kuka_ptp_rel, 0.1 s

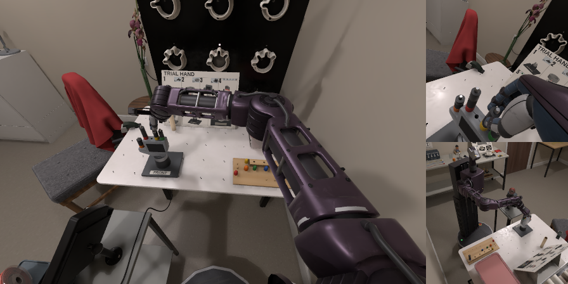R joints 90 13 -92 77 61 -57 75, 613 86 225, 0 30 -95, 100 6 2, 9, tips 13 27 104, 20 47 105, 4 49 105, -9 36 47, -18 35 43. Torso joints 671. Base. Head -14 46. Camera 127 -20 614, 68 -16 -72, -24 -97 0

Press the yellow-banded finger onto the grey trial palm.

PTP_REL {A1 -0.01, A2 0.09, A3 -0.01, A4 0.20, A5 -0.09, A6 -0.03, A7 0.14}
GRIP(0.0)
SET_middle({middle_x 0.1, middle_y -0.9, middle_z -0.1})
